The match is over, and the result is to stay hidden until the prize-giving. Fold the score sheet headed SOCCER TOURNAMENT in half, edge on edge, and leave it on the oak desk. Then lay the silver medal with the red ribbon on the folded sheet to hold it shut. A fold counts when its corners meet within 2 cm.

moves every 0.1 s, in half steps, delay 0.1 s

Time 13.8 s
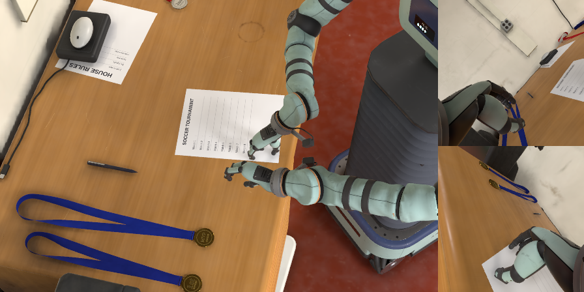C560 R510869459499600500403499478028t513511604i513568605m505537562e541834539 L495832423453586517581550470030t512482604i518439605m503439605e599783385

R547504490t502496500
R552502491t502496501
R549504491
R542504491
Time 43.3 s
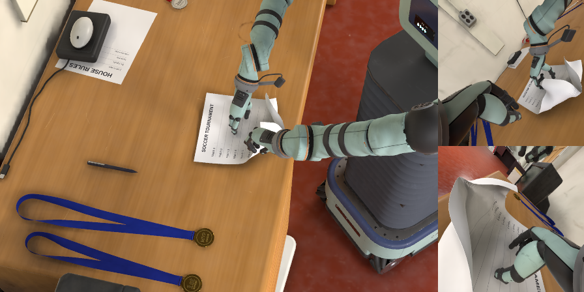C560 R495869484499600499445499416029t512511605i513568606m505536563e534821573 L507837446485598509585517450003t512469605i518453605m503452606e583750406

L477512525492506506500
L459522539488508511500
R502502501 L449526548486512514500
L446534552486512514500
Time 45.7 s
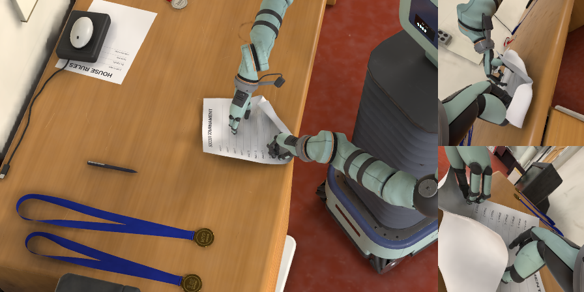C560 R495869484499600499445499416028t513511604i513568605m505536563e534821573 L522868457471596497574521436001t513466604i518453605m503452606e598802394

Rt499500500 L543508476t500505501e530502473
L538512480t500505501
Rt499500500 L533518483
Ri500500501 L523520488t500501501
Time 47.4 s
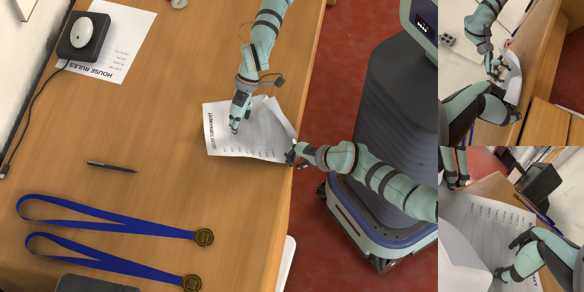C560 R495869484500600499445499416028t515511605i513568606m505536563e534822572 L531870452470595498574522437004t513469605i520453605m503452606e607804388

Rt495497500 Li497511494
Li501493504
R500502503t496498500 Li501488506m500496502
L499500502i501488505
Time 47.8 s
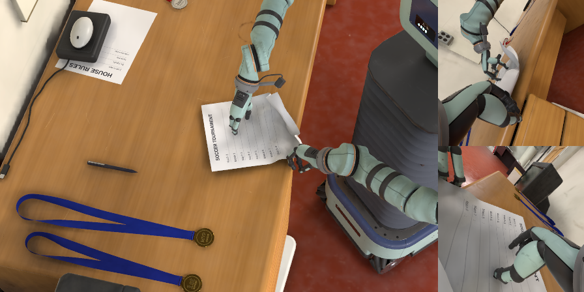C560 R495869484499600499445499416030t513510605i513568606m505536563e534822572 L532872451471596497574521436000t512471605i518462602m504455604e607804388

Rt497499500 Li499493502m500495502
Li499497501m500494503
hold
Rt499500500 Lm499493503
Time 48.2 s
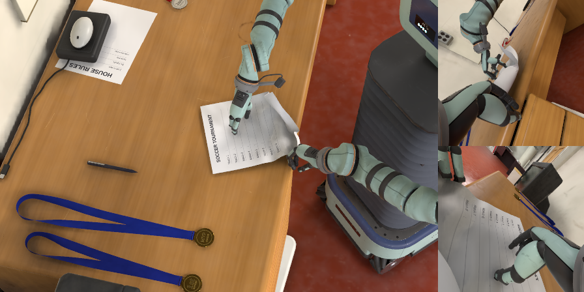C560 R495869484499600499445499416030t511509605i513568606m505536563e534822572 L532872451471596497574521436003t513469605i518453605m504455604e607804388

hold
Rt500501500 Lm499492503
hold
hold
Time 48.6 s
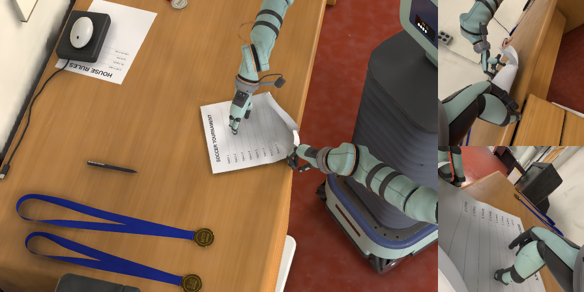C560 R495869484499600499445499416030t512510605i513568606m505536563e534822572 L532872451471596497574521436003t513469605i518453605m503455604e607804388

Lm500491504
Rt500501500
Lm500490504
hold
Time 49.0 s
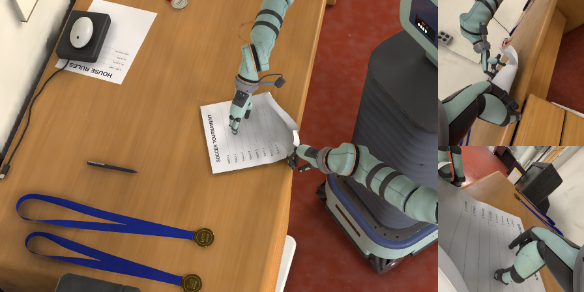C560 R495869484499600499445499416030t512510605i513568606m505536563e534822572 L532872451471596497574521436003t513469605i518453605m504454604e607804388

Rt501502500 Lm499489504
hold
hold
L497472495502500501500m499488504
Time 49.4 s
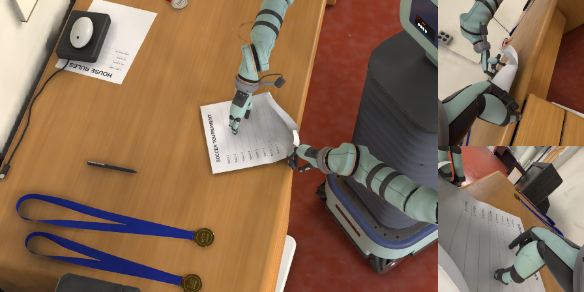C560 R495869484499600499445499416030t512510604i513568606m505536563e534822572 L532872451471596497574521436003t513469605i518453605m503454604e607804388

L496442489502500504500
L498426490m500497501
R502502501500502500500t501503500 L498420496498500499500m501507498
R496502502500508500500 L481426510m501508497
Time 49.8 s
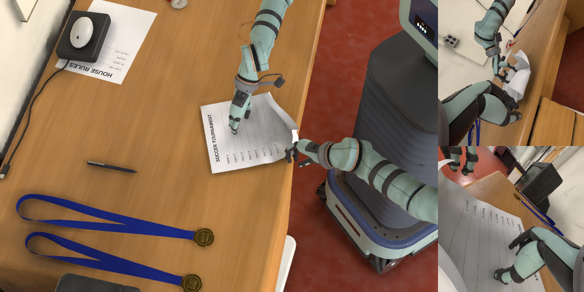C560 R495869484500600499445499417030t512510604i513568606m505536563e534822572 L531857449469595497574522436007t513469605i518453605m503446608e606794383

R487502503499514502500 L458440525500502497500m500506498
R482502503499516502500 L433468530500502497500m500503499
R482502503500518500500 L416492531
R483502501500518500500t499503500 L412504530e431482567
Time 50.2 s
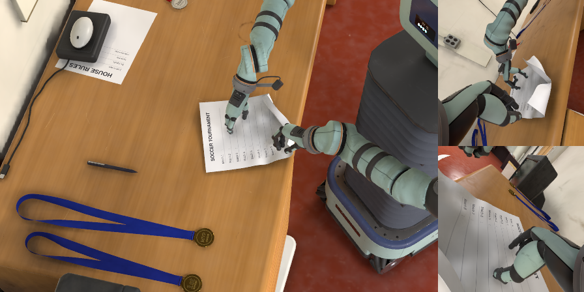C560 R492869484499600499437499422030t514510605i513568606m505536563e534823571 L520850454471596497574520436004t513469605i518453605m503452606e597786388

R484502500499516502500t498503500 L415506530
R485502503500516503500 L427506528
R485502503500518500500 L442504522
R483502501500518500500t498504500 L467500511
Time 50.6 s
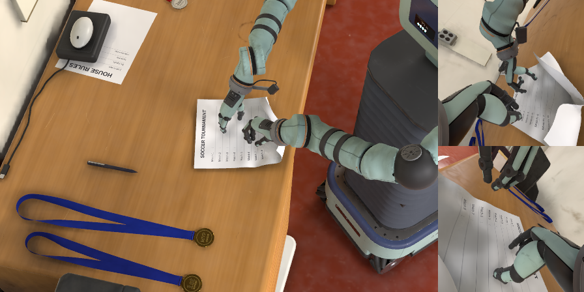C560 R488869484500600499428499431030t514510605i513568606m505536563e535824569 L503852461472596497574520436004t513469605i518453605m503452605e584782403

R484502500500516503500t498503500
R492502501500510503500
L501498498
hold
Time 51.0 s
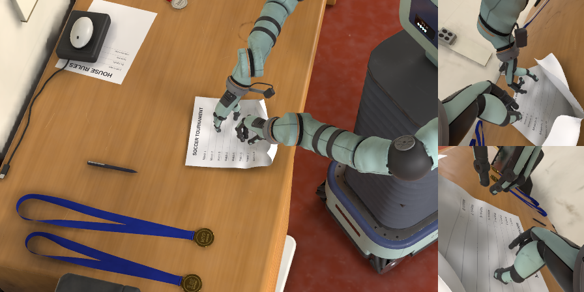C560 R485869485499600499422499438030t513510605i513568606m505536563e535825567 L500852462471596497574520436004t513469605i518453605m503452605e581781407

Rt499504500
hold
hold
hold
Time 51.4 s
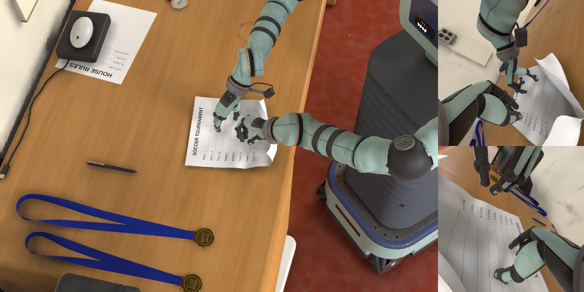C560 R485869485499600499421499438029t513510605i513568606m505536563e535825567 L500852462471596497574520436004t513469605i518453605m503452605e581781407

hold
L501518508501496498500
L500538518501494496500
L500544521501494496500
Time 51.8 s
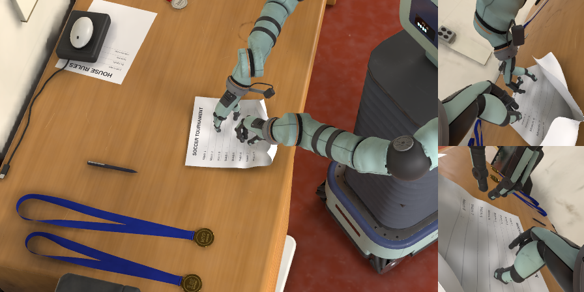C560 R485869485499600500422499438029t513510605i513568606m505536563e535825567 L500856464473596497576519438004t513469605i518453605m503452605e580785410

L500544521500492497500
L507542516500492497500
L516538509500494497500
Rt499504499 L531526497
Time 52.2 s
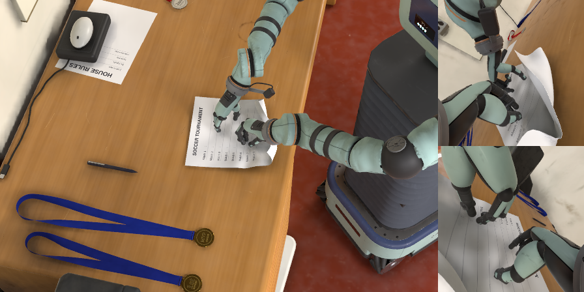C560 R485869485499600499422499438029t513510605i513568606m505536563e535825567 L500865467475597496579517441004t513469605i518453605m503452605e580792414

L543514486
L549506479
Rt499503500 L551502477
L549498479
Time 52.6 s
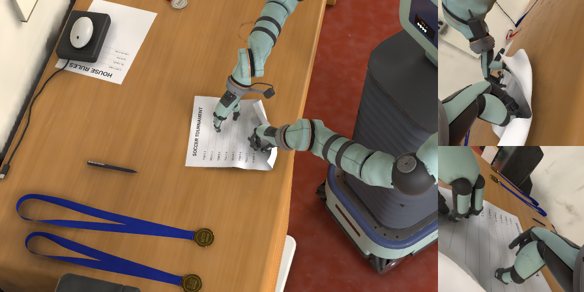C560 R485869485499600499422499438029t512511604i513568605m505536563e535825567 L510868464475597495580517442004t513469605i518453605m503452605e586799407

L548498480
L549500479e529500462
L549500479e528500463
L548500477t499505501
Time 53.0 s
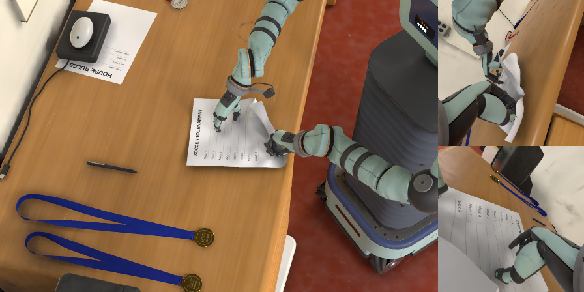C560 R485869485499600499422499438028t512511604i513568606m505536563e535825567 L520868459475597495579518442000t513465604i517453605m503452605e594801398

Rt500502500 L549498476t499506501
Ri499499499 L548492477t500507501
L542484481t500508502
Rt500502501 L533470486t500507502
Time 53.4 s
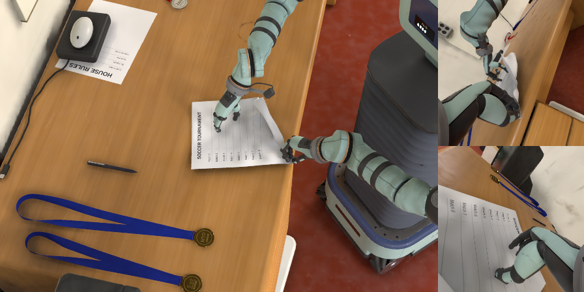C560 R485869484499600499422499438028t512511604i513567605m505536563e535826567 L530867454475597495580518442002t512467604i518452606m503452605e602802390

L522456490t500502501
Rt500501501i500501501 L515450492t500498500
L512452492
L508470496
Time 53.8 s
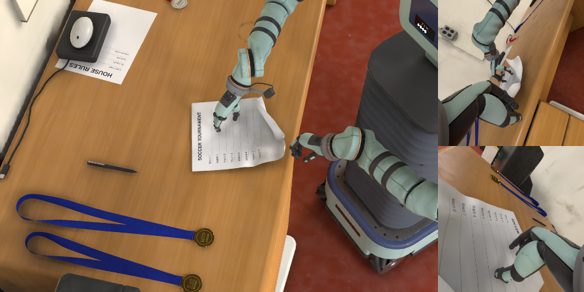C560 R485869484499600499422499438028t512511605i512568605m505536563e535825567 L535858452475597495580517442006t512471605i517453605m503452605e605796385

Rt500501500 L503490500
hold
hold
Rt501500500
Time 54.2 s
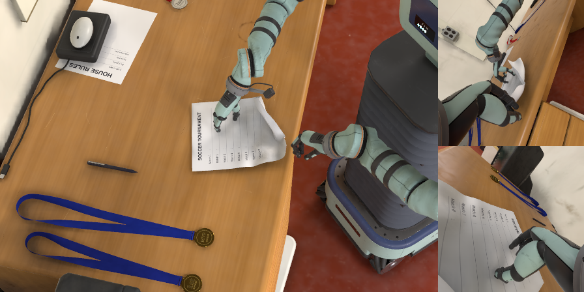C560 R485869484499600500422499438028t512511605i512568606m505536563e535825567 L535856452476597495580517442004t512470605i517453605m503452605e606794384

hold
Rt501500499
L499498502
R502502501
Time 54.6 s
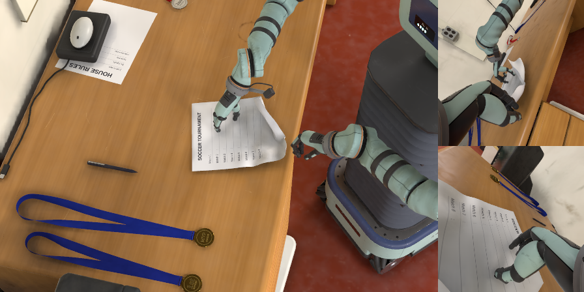C560 R485869484499600499422499438029t513511604i512568606m505536563e535825567 L535856452476597495580517442004t512470605i517453605m503452605e606794384

hold
Ri501500500
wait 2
Rt500500501
L487496503498500499500t500504500i500495500m500495500
L463494510497498497500t500510500i500489500m500490500
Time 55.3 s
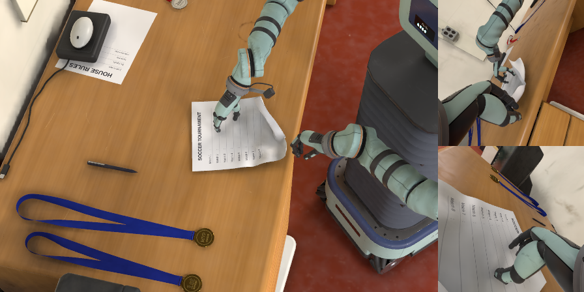C560 R485869485499600499422499438029t513511604i513568606m505536563e535826567 L534856452476597495580517442005t512470605i517452605m503452605e605794384

L441490518495498496500t500515500i500485500m500485500
L425488524494498495500t500516500i500484500m500484500
Rt501499500 L416488526491496495500e425462565
L412486528491496495500e427462574
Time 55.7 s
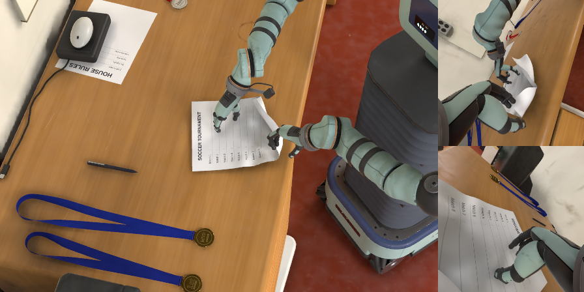C560 R485869484499600500422499438029t513511605i513568606m505536563e535825567 L518854456480597490581511443040t512487605i518434606m503434605e590787395

L414492524491496495500
L421510522493496496500
L442528516494498498500
Rt500499500 L472544508
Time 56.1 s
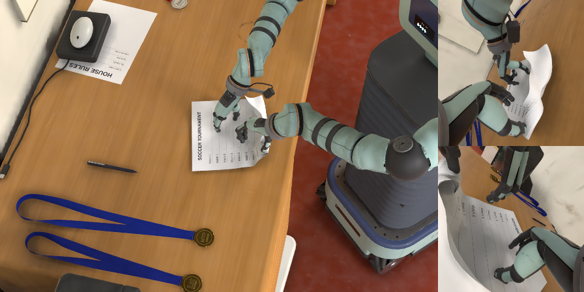C560 R485869485499600499422499438029t513511604i513568606m505536563e535825567 L502856461484597484583504444045t512490605i518432605m503432605e580784409

L493540502
hold
Ri499500500 L503502500
hold
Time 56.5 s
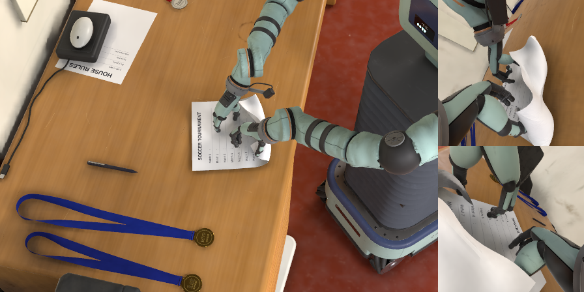C560 R485869485499600499422499438029t513511604i513568606m505536563e535825567 L500862461484597484583504444045t512490605i518432605m503432605e579789415

hold
Rt499499501
hold
L504498498
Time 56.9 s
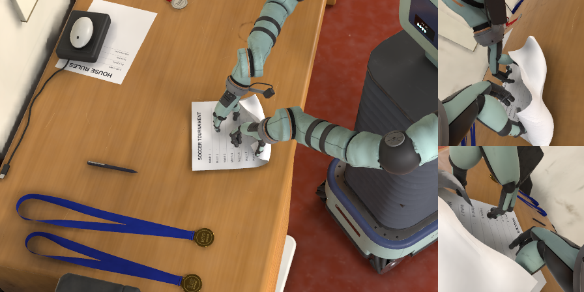C560 R485869485499600499422499438029t513511605i512568606m505536563e535825567 L500862462484597484583504444045t512490605i518432605m503432605e579789415

Rt499499500
L504498498
hold
L503496500
R502500501t499495500i500503500 L503498500
R503492503500490500500t499488499i500508500 L503514500
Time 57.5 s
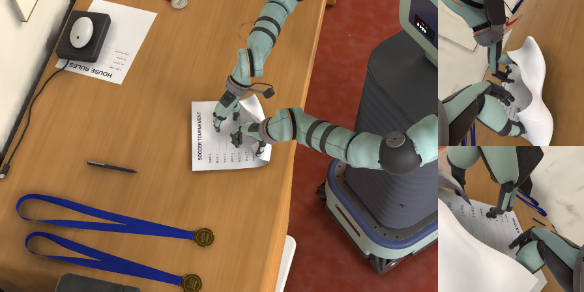C560 R485869485499600499422499438030t513511605i512569606m505536563e535825567 L500863461484597484583504444045t512490605i518432605m503432605e579789415

R505484504500480500500t499483499i500511500 L503528500
R506482502499472502500t500490499 L503528500
R507488504499466502500t501498500 L503520500
R507494504500464500500 L504510498
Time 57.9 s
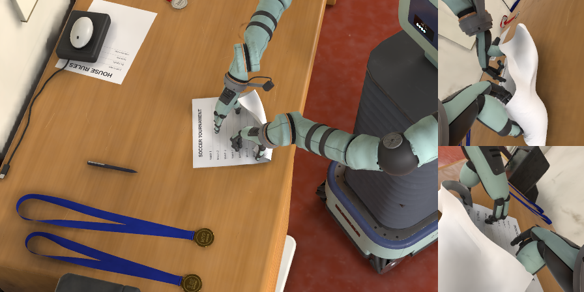C560 R486867485499600499433499426049t512497604i512579606m505536563e533822570 L500868461484597484583504444045t512490605i518432605m503432605e579793416

R506496502500464500500
R506496502498464499500 L503502500
R507498504498464499500 Lt501501500
R507500504500464500500
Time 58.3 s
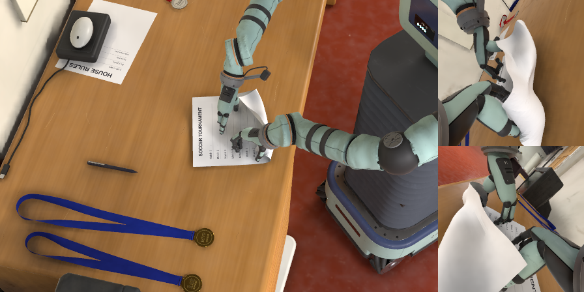C560 R487867486499600499459498409047t513498604i512580606m505536563e530816573 L500869461484597483583504444045t511489605i517432605m503432605e579794417

R510498503500464500500 Lt502500500
R523498504498468499500
R536502504500474500500 Lt503500500
R547504503500484500500
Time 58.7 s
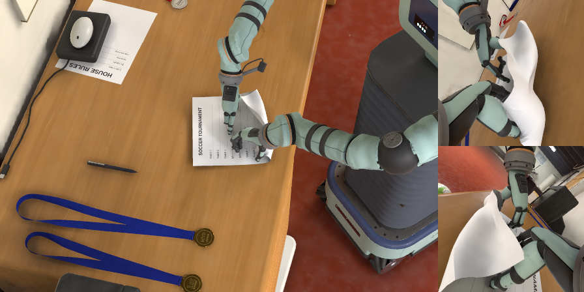C560 R491867487500600498480498402047t513499604i512580606m505536563e529814573 L500869461484597483583504444045t511490605i517432605m503432605e579794417

R554504501
R558504502 Lt503500500
R561500502
R560498503i501500500 Lt504500500i501500500
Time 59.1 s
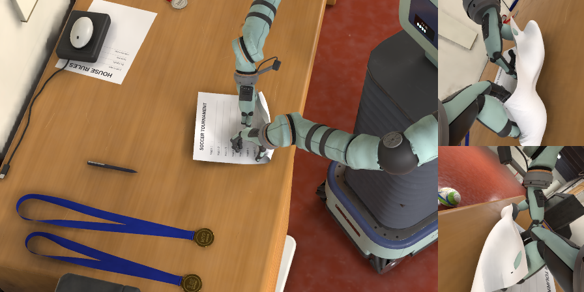C560 R502869488499600498485498401047t513498604i512580606m505536563e532815578 L500869461484597483583504444045t512490604i518432605m503432605e579794417

R560498503t500501500
R560498503e522516514 Li500500499
R559498505 Li499500500
R559498505 Lt504500500
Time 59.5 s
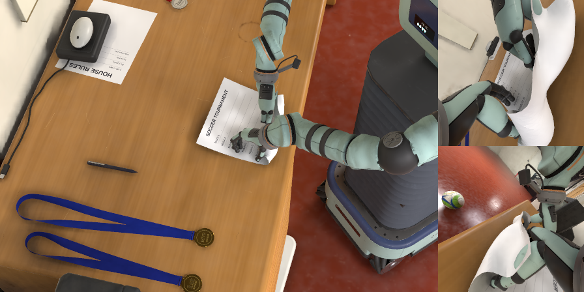C560 R515869488499600498485498401046t512500604i513580605m505536563e536818582 L500869461484597483583504444045t512489604i518432605m503432605e579794417

R560498503
R560498503
R560498503
R558496502 Lt505500501
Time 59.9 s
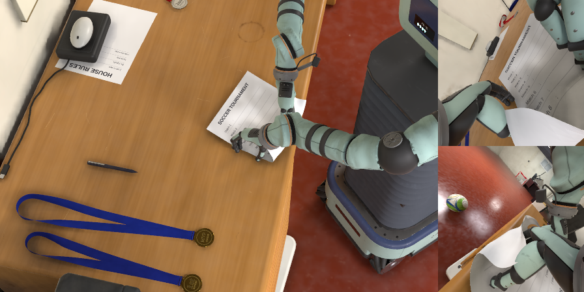C560 R530869489500600498485498401046t513500604i513580606m505536563e543822585 L500869461484597483583504444045t512490604i517432605m503432605e579794417

R556490505
R545474506
R530456504
R522446505
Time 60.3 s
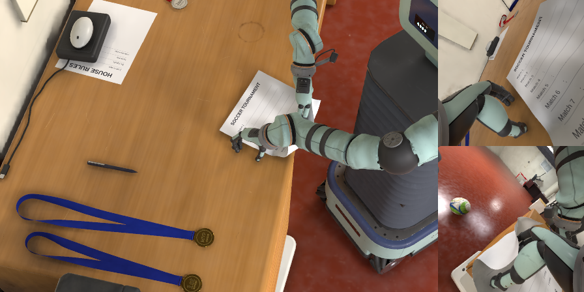C560 R539863490500600498485498401046t513500604i513580606m505536563e545822587 L500869461484597483583504444045t512489604i517432605m503432605e579793417

R516448506
R509466502
hold
hold
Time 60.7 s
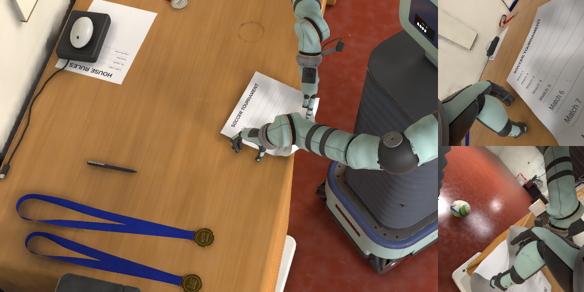C560 R541856491500600498485498401046t513500604i513580606m505536563e543820588 L500869461484597483583504444045t512489605i517432605m503432605e579793417

R503498500 Lt506500500
hold
hold
hold
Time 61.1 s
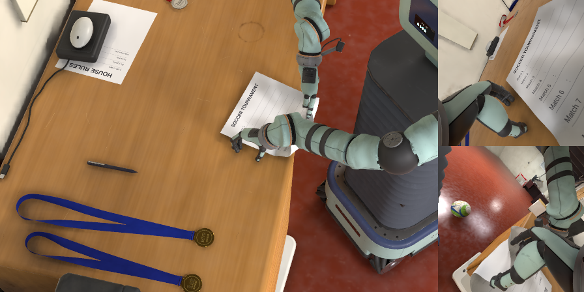C560 R541856491500600498485498401046t513500604i513580606m505536563e543819588 L500869461484597483583504444045t512489604i517432605m503432605e579793417

hold
Lt506501501
hold
hold
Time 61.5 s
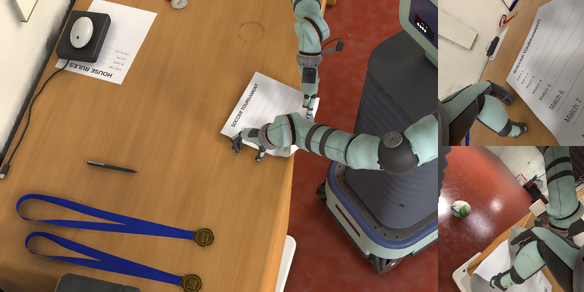C560 R541856491500600498485498401046t513500604i513580606m505536563e543819588 L500869461484597483583504444045t513489605i517432605m503432605e579793417

hold
R501474498t500501500 L504486501
R499452502t500505500i500496500e478482495 L504470501t506501500
R482440509e472464505 L505454504t499500500e496468486
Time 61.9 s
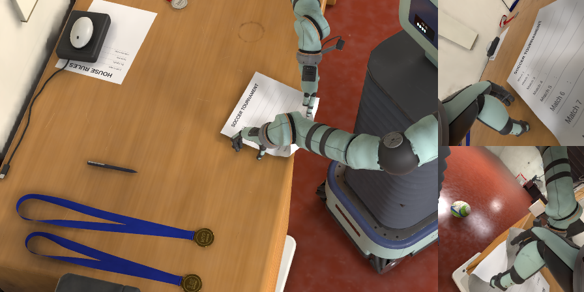C560 R541853491500600498485498401045t513500604i513580606m505536563e542819588 L500867462484597483583504444045t517490605i517432605m503432605e579793417

R463442519500502500500t500505500i500496500 L512448510t496499499
R442460532t500504500i500496500 L530460533t495499499
R424482541500504500500t500504500i500496500 L546478554
R423492542t500504500i500496500 L555490565
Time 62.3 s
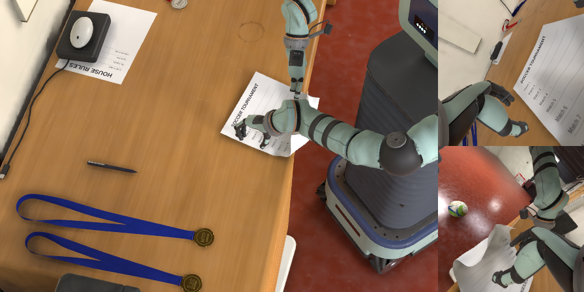C560 R528843498500600498483498401036t513506604i513573606m505536563e537804595 L506858468484597484583504444044t513489604i517432605m503432605e579787413

R432494537500504500500t500504500i500496500e505466522 L554498563
R459494521t500503500i499496500e504486511 L541514550
Rt500504500i499495500 L528530532
R501498498502500501500t500504500i500496500 L517536517
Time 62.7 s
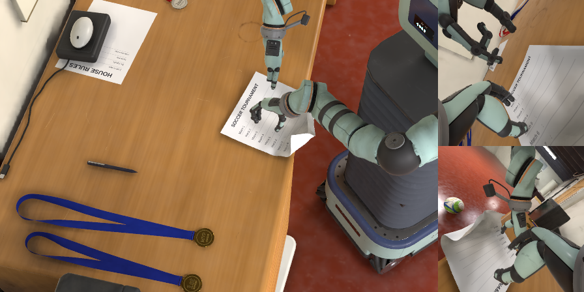C560 R518843503500600498481498402030t512510604i513569606m505536563e538800598 L514861479484597484583504444044t513489604i517432605m503432605e579791415

R504498498t500504500i500495500 L507534504
Rt500504500i500495500 L503528500
Rt500504500i500494500 L503522500
Rt500504500i500494500 L503512500
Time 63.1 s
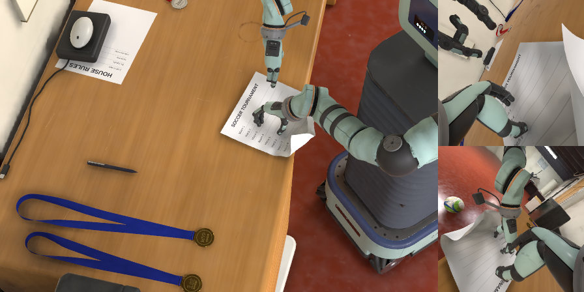C560 R518843503500600498481498402021t513515604i512562606m505536563e538800598 L515869480484597484583504444045t513489604i517432605m503432605e580798418

Rt500504500i500494500 L501502498
Rt500504500i500494500 L492502491
Rt500504500i500494500 L480500486e494490508
Rt500504500i500493500 L470500480t500500501
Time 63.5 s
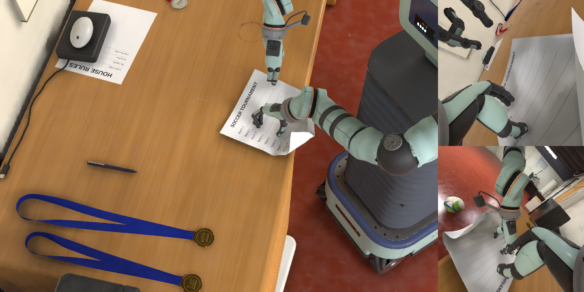C560 R519843503500600498482498402014t513519604i513556606m505536563e538800598 L514869479484597483583504444045t513490604i517432605m503432605e580798418

Rt500504500i501493500 L464500478
Rt500505500 L462502476t500499501
L461502475t499497500
Rt500505500 L462502476t499494500i500503500m500502500
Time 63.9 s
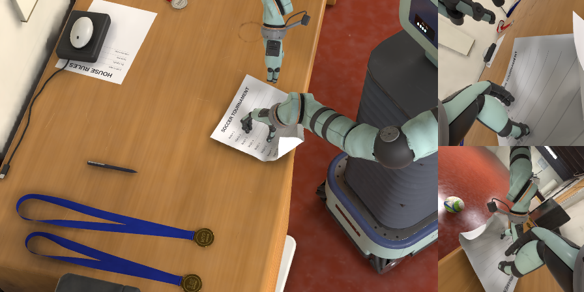C560 R519843503500600498482498402006t513524605i514549606m505536563e538800598 L506869475485597483583503444048t514493605i517432605m503432605e578795421

Rt500505500i500499500 L468502479t500485498i500508499m500505499
Rt500505500 L483500486t501477496i500514498m500507498
Rt500503499i500496499 Lm500507499
Rt500502500i500500499 Lt501490498m500506499
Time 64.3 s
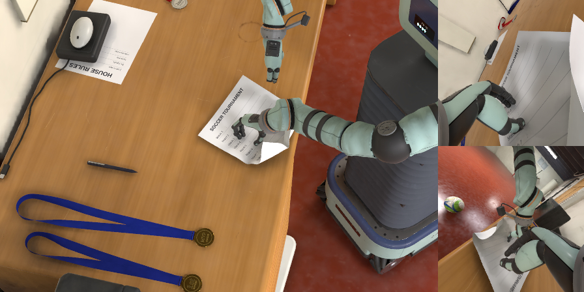C560 R518843503500600498482498402000t513530605i514548606m505536563e538800598 L500869472485597483583503444024t513477603i517443604m503438604e577794424

Ri500501500 Lt500500501i500502500m500505500
L503496500t499504502
Lt499505502i500499501m500501501
R504498498 Lm500501501
L503498500
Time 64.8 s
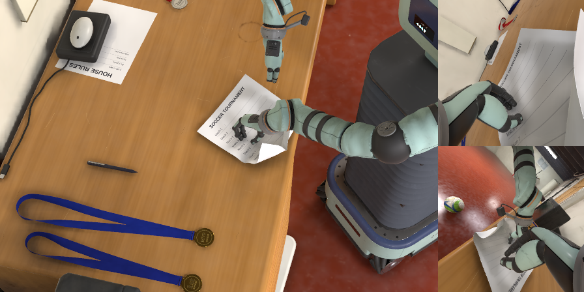C560 R518843503500600498481498402000t513531605i514548606m505536563e538800598 L500869472484597484583504444017t513474603i517446604m503443604e577794424

R504498498
Lt500503501m500501500
hold
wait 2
R488510490500510500500t499494500i499505500 Lt500496499i500505499m500503499
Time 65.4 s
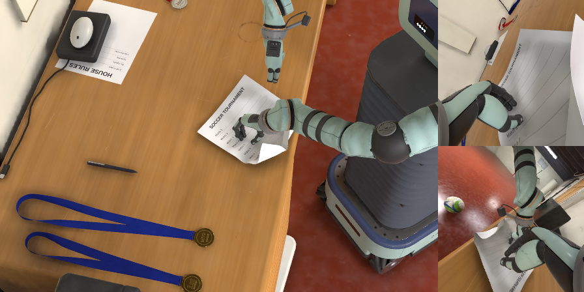C560 R519843503500600498482498402000t513531605i514548606m505536563e538800598 L500869472484597484583504444018t513475604i517445605m503444605e577794424

R470524480500522500500t500489500i499511500 Lt501485495i500512497m500506498
R464528475500526500500t500484500i499515500 Lt503474489i500518493m500510496
R462530473502526501500t500484500i500516500 Lm500509497
R462532473502528501500 Lt501490496i499507497m500505499
